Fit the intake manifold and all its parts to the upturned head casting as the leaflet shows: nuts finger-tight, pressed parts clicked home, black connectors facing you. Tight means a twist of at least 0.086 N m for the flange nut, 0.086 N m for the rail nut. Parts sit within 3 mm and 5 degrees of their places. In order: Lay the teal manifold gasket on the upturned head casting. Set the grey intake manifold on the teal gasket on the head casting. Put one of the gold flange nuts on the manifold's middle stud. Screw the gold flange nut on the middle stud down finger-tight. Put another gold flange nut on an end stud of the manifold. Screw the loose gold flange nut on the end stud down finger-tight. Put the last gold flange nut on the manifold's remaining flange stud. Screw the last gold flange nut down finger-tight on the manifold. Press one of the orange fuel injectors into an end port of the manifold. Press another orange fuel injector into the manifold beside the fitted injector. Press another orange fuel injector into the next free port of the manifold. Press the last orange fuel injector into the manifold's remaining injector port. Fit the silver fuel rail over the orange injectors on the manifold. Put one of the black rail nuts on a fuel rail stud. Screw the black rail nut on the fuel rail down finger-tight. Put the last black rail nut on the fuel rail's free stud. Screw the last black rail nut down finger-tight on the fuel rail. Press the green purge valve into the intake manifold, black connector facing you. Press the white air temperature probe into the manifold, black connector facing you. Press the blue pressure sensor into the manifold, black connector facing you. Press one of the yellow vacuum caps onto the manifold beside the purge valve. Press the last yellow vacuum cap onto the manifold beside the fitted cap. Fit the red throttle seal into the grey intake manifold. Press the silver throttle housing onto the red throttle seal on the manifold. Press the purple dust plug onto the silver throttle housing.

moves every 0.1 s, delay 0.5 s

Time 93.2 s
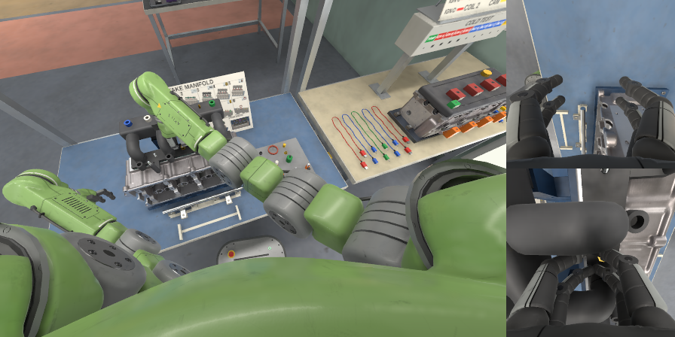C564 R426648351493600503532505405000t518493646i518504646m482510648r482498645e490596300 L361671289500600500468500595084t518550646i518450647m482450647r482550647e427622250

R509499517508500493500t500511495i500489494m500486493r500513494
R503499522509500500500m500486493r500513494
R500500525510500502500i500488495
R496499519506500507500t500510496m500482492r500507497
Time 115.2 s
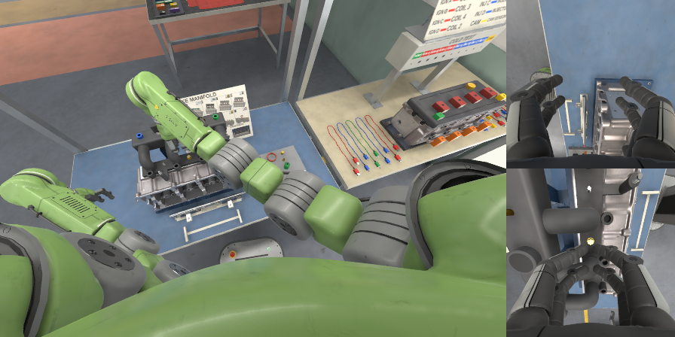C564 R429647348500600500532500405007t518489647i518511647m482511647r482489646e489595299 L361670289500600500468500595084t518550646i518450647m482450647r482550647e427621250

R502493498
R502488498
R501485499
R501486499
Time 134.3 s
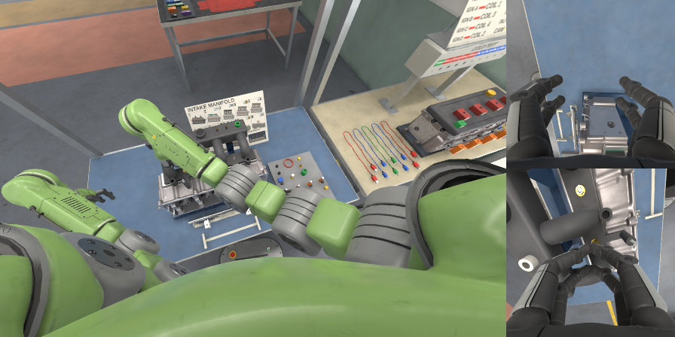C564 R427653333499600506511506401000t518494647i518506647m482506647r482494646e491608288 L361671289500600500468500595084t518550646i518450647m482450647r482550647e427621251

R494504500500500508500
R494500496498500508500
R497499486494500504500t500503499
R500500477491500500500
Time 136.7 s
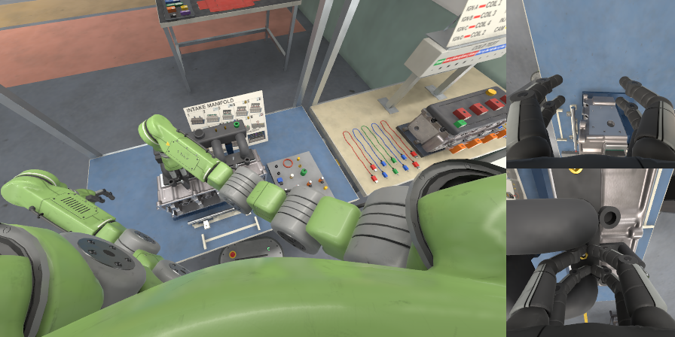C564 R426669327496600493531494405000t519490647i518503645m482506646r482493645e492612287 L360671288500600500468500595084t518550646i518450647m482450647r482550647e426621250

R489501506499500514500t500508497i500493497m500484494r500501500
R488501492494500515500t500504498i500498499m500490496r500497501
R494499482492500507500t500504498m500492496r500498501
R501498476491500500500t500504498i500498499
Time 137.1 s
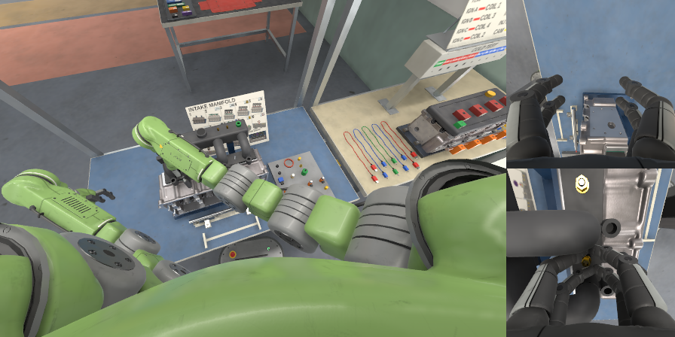C564 R430669333508600503531500405000t519492647i518503645m482511648r482502642e491609290 L361671289501600500468500595084t518550646i518450647m482450647r482550647e428621252

R503499472490499498500t500505498m500494497
R507501477494499493500
R515502491501500486500t499508497i500498500m500493497r500506498
R516500507507500485500t499510495i500491496m500488494r500511495
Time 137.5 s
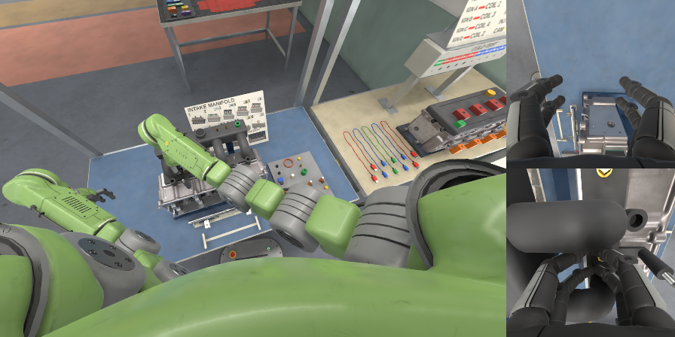C564 R425669335493600503531505405000t519492647i518504645m482509648r482498644e493612289 L361671289500600500468500595084t518550646i518450647m482450647r482550647e427621250

R509499518509499493500t500511495i500489495m500486493r500512494
R502499522509499500500i500489495m500486494r500512495
R500501525509500502500
R496500519506501507500m500482492
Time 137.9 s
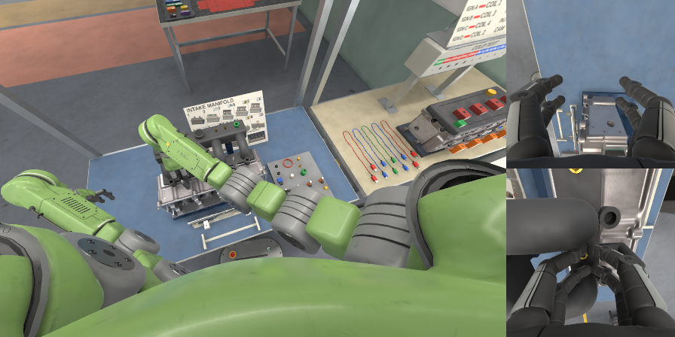C564 R426669327496600493531494405000t519491647i518503645m482507646r482494646e492612288 L360671288500600500468500595084t518550646i518450647m482450647r482550647e426621250

R489502505499500514500t500507497i500493497m500485494r500503499
R488501490493500515500t500504499i500498500m500492497r500499501
R494498481492500508500r500499500
R500498476491500501500t500504498i500498499
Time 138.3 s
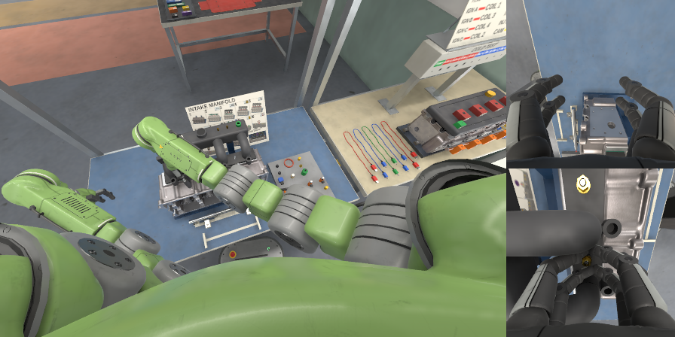C564 R430669333508600503532501405000t519493646i518503645m482510647r482500642e491609289 L361671289501600500468500595084t518550646i518450647m482450647r482550647e428621251

R503500471490499498500
R502500474492499498500t500506497i500503501m500495497
Rt499509496i500499499m500492496r500505498
R497501492498500500500t499510496i500491496m500488494r500510496
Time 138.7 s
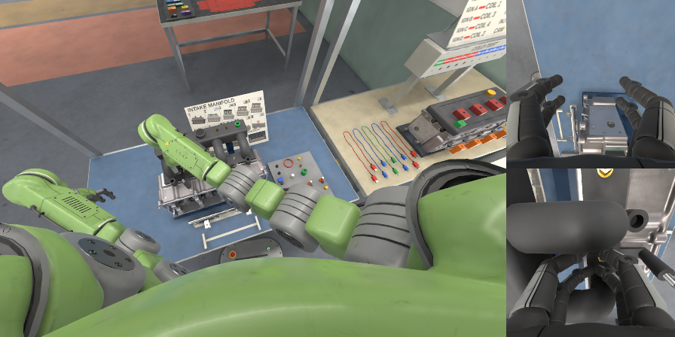C564 R425670335493600503531505405000t519492647i518504645m482509648r482498644e493612289 L361671289500600500468500595084t518550646i518450647m482450647r482550647e427621250

R497501496t499511495i500489495m500485493r500511495
hold
R502501499501498495500r500512496
R512501504505498486500i500488496
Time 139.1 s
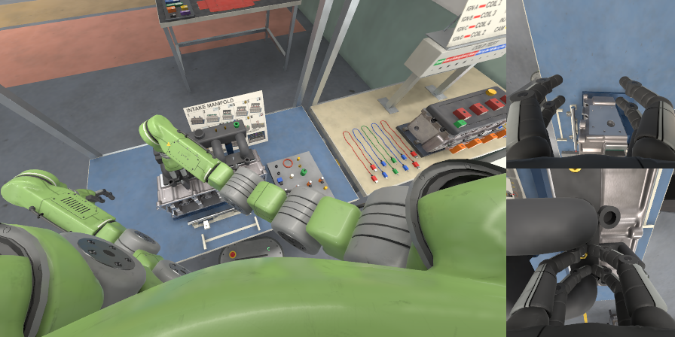C564 R426669326494599492531494405000t520491647i518503645m482507647r482495645e493613287 L360671288500600500468500595084t518550646i518450647m482450647r482550647e426621250

R515500511508499485500t500507497i500493497m500490495r500507497
R509498517510499492500t500504499i500498500m500495498r500502499
R502498520510499499500i500498499
R500500523510500502500t500504498
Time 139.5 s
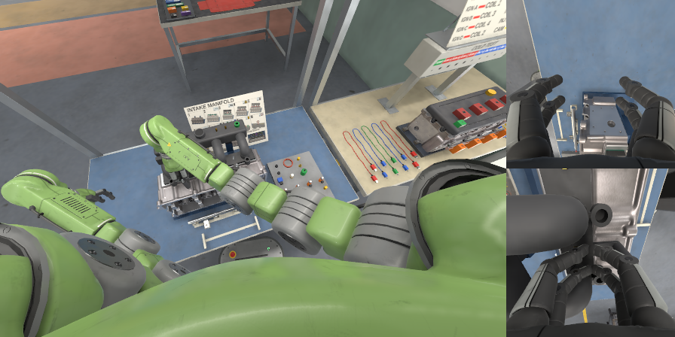C564 R426669326493599491530493405000t519493646i518504645m482506647r482496644e493613288 L360671289500600500468500595084t518550646i518450647m482450647r482550647e426621250

R496501518506500507500r500497502
R488501506499500515500t500503498
R487501492493500515500i500497499
R493499481491500507500m500494497r500502499
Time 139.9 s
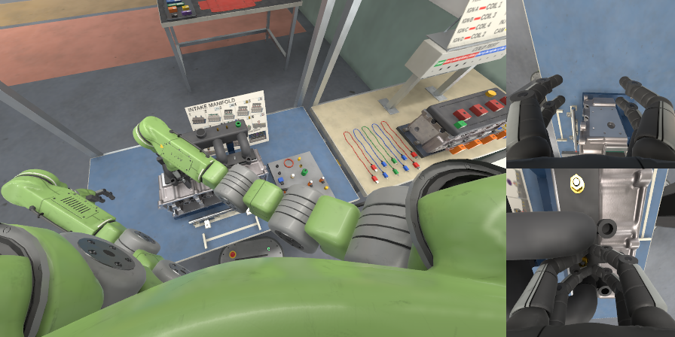C564 R431669331508600502531499405000t519492647i518504646m482509648r482499643e491609289 L361671289501600500468500595084t518550646i518450647m482450647r482550647e428621251

R501498476491499500500
R503500472491499498500i500501500
R507500477494500494500m500496498
R515501491501500486500t499508497i500499500m500494498r500506498
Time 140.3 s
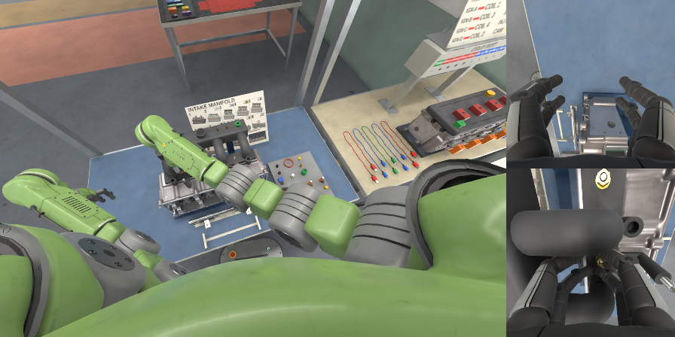C564 R427670337498600506531507405000t519492647i518505645m482508647r482495645e492611290 L361671289500600500468500595084t518550646i518450647m482450647r482550647e427621251

R515500507506499485500t499510496i500492496m500489495r500512495
R509499518508499493500t500511495i500489495m500487493r500513494
R503499523509500500500
R500500525510500503500i500488495m500485493
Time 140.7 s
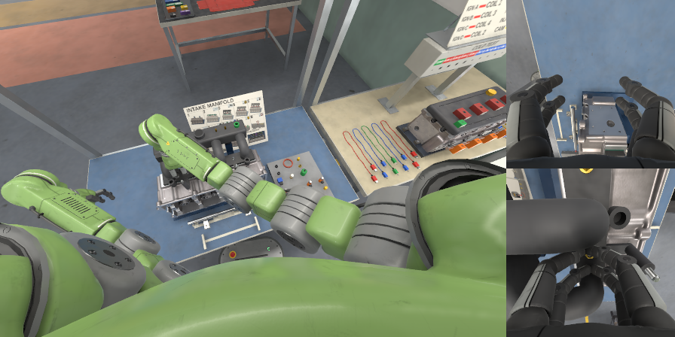C564 R425669328493600495531497405000t519489647i518501644m482506646r482493646e492612287 L360671288500600500468500595084t518550646i518450647m482450647r482550647e426621249

R496499519506500507500t500510496
R489501505499500514500t500507497i500492497m500485494r500503499
R488501490493500515500t500504498i500497499m500492497r500499501
R493499480492500507500t500503498i500498499
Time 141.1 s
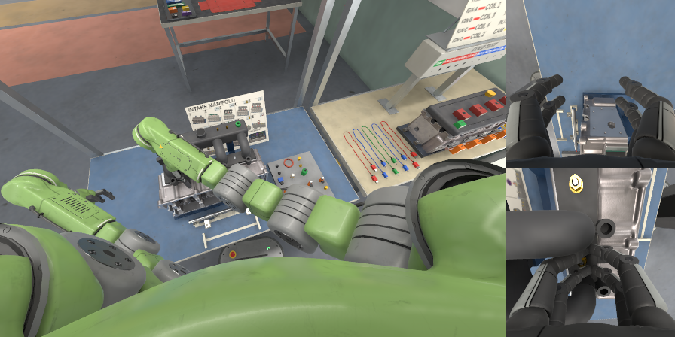C564 R431669331509600500531497405000t518493646i518504645m482507647r482497645e491609289 L361671289501600500468500595084t518550646i518450647m482450647r482550647e428621251

R500498476492500500500m500493497
R503500472491499498500r500502499
R507500477494499494500m500495498
R515501492500499486500t499508497i500498500m500493497r500506498
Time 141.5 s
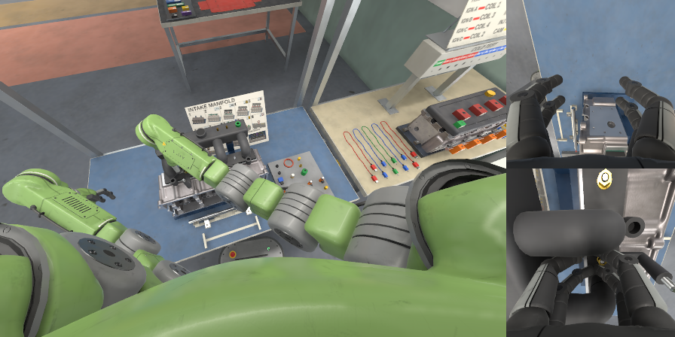C564 R427670337498600506531506405000t519493647i518504645m482509647r482498644e492611290 L361671289500600500468500595084t518550646i518450647m482450647r482550647e427621251

R515499508506500485500t499510496i500491496m500488494r500511495
R509499518509500493500t500511496i500489495m500486494r500513494
R503499522509500500500
R500500525510500502500i500488495r500510496
